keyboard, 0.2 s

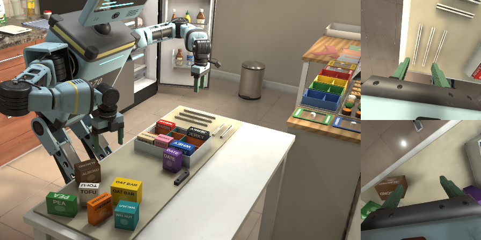R -235 756 1333, 0 100 1, 75 -1 66, 94. L 128 708 1864, 0 100 0, -48 0 -88, 56. Base. Camera 876, 2 43 90, 100 -5 0

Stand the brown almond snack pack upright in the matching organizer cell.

R> a30 f2 s43 e3
